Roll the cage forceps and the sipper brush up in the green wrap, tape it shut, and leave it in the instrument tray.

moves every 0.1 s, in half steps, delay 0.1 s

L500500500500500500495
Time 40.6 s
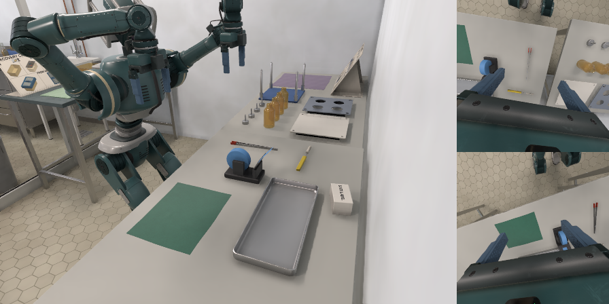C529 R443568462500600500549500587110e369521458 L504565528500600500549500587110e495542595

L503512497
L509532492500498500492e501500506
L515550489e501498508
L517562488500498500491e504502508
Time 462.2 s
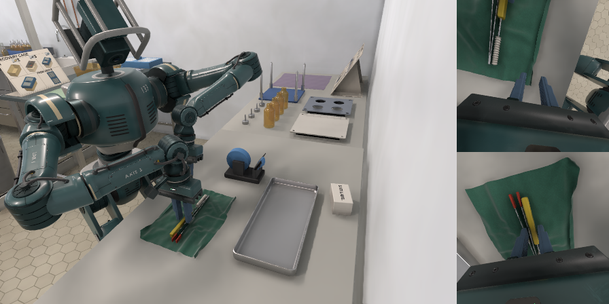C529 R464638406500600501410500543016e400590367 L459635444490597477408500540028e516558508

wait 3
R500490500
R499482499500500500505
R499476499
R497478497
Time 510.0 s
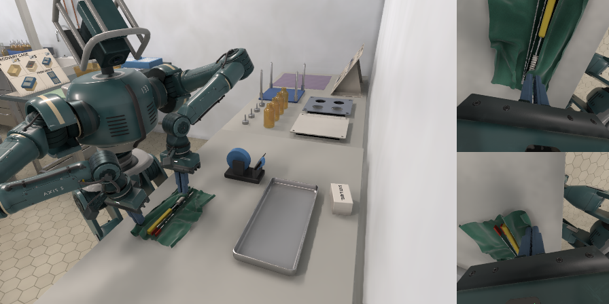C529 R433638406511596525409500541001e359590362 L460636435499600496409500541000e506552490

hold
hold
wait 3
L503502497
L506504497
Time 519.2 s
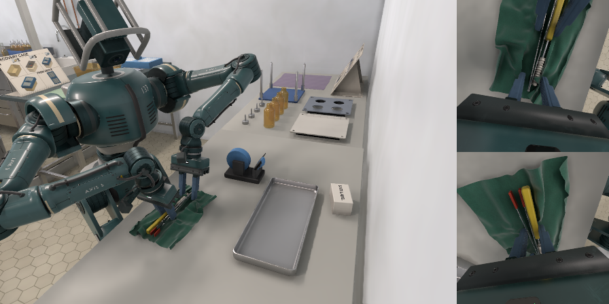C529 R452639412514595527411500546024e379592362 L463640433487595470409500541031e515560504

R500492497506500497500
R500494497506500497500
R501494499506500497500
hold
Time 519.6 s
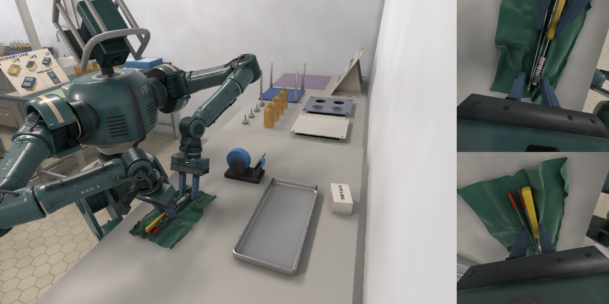C529 R452638412515594531411500546024e377592362 L463640433487594470409500541031e515560504

hold
hold
R500500500501500499504
hold
hold
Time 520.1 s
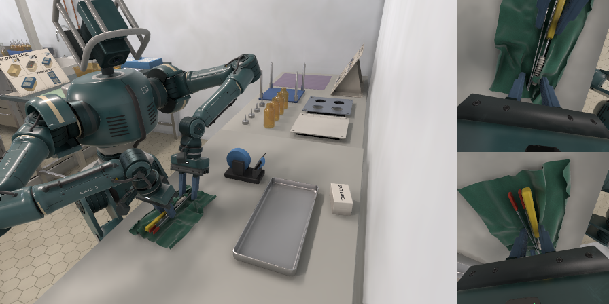C529 R452638412516594531411500546023e376592362 L463640433487594470409500541031e515560504

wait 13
R500498497
R499496496503500497500
R499494493
R497494494506500497500
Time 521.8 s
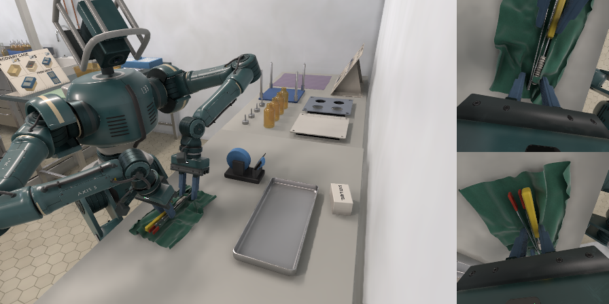C529 R452637412517593532411500546023e375592362 L463640433487594470409500541031e515560504

R500494494
R499496493506502497500
R499494493
R497494494504500499500
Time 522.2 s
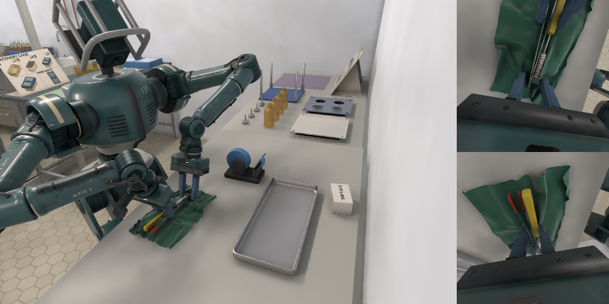C529 R452636410518592535411500546023e373592362 L463640433487594470409500541031e515560504

hold
hold
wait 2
R500500500501500499500
hold
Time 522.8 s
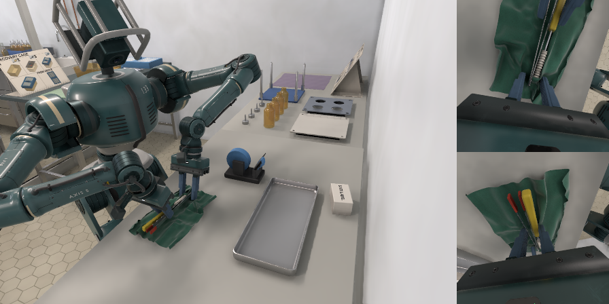C529 R451636410518592536411500546023e372592362 L463640433487594470409500541031e515560504

hold
hold
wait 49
R499500496
R496500493
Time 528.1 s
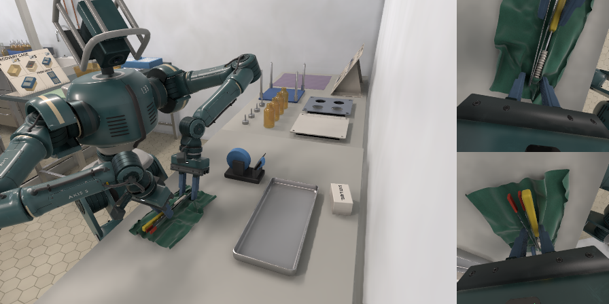C529 R451636410519591536411500546023e372592362 L463640433487594470409500541031e515560504

R495500491
R495500491
R496500493
R498500491
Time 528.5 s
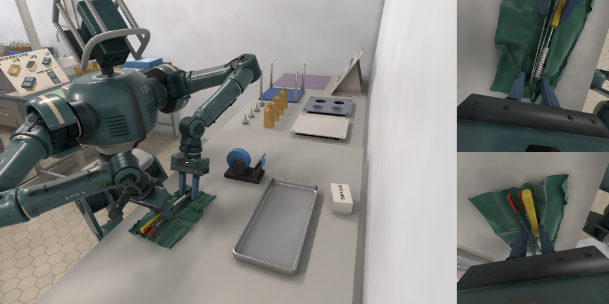C529 R450636408519591536411500546023e370592362 L463640433487594470409500541031e515560504

R498498491
R496498490
hold
hold
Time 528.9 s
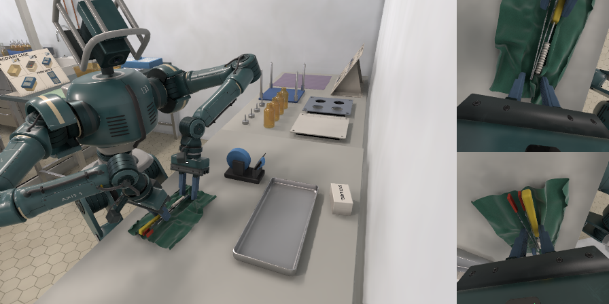C529 R449635407519591536411500546023e369592362 L463640433487594470409500541031e515560504

hold
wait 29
R500498497
R500494494503498500500
R499490493
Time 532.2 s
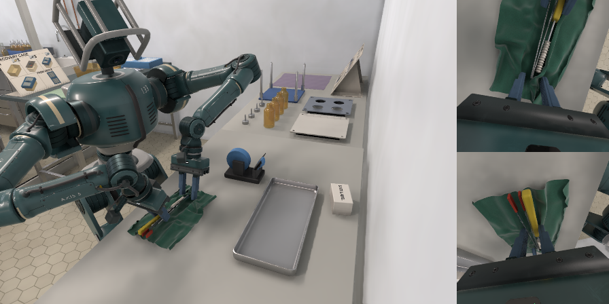C529 R449635406519591537411500546023e368592362 L463640433487594470409500541031e515560504

R499488493503498497500
R500490494503496497500
R502492496
R506490495
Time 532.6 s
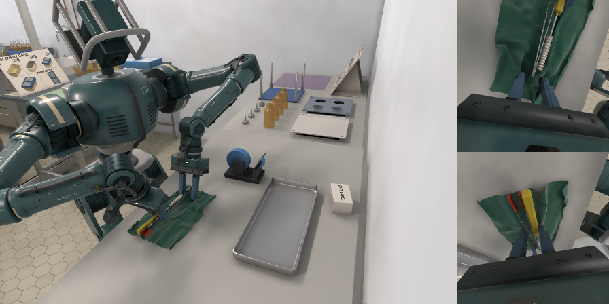C529 R449633405519590539410500543023e368591362 L463640433487594470409500541031e515560504

R510488493
R512488492
R512490492
R507494493
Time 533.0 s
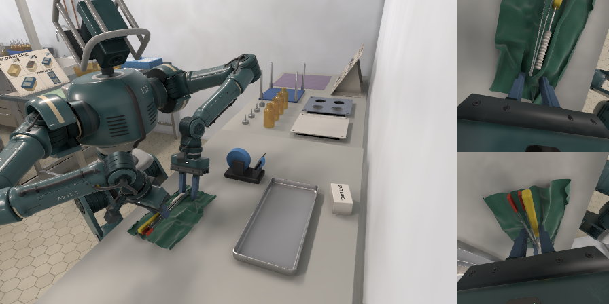C529 R451631404519590539410500543023e370590362 L463640433487594470409500541031e515560504

hold
R501500499
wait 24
R502498496 L501500504
R502498490 L503490506
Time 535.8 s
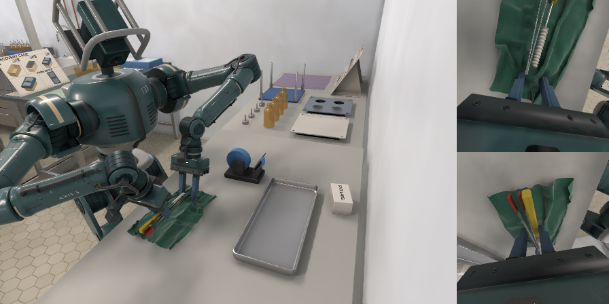C529 R452630403519590539410500543023e370590362 L463640433487595470409500541031e515560504

R502498487 L504480507
R505498487 L505474509500500500497
R520498487501500499500 L518480514504500499503
R535500485503498500500 L530486516509500498500
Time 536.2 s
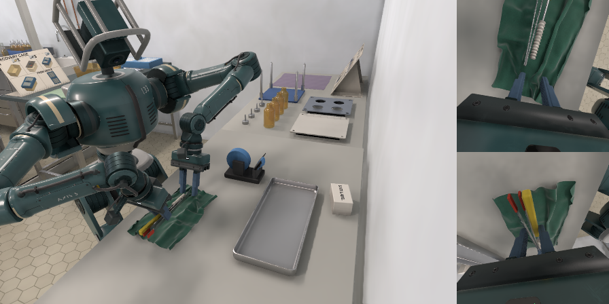C529 R453630401519590539410500543023e371590362 L464636435487595471409500541029e515557508

R545504484503498500500 L539488519510500496497e502484523
R545504484501498499500 L537488517510500496500
R545504484503498497500 L532494506
R546502485 L529500493
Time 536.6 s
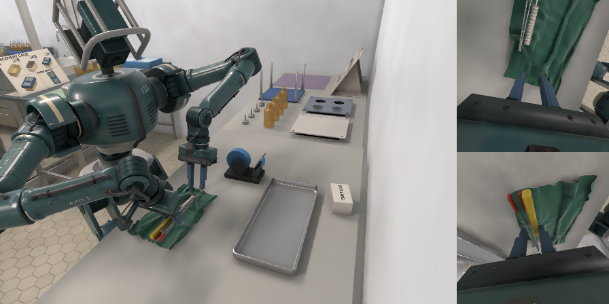C529 R463630397519589542409500542023e379591362 L472634438489597477409500541030e515555512

R548502484 L526504484
R546500485501500499500 L525504483
R545502484503498497500 L523506484
R543502485 L522506485500500500503
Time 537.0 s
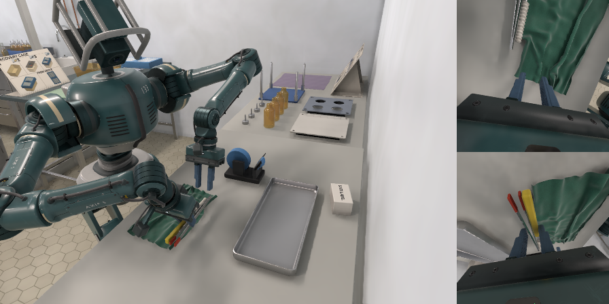C529 R471630394519588543409499541023e388592364 L477634435489597477409500541030e516557512

R543504491e538494509 L515504489
R543506499
R541508503 L501500499499500499495
R541510503
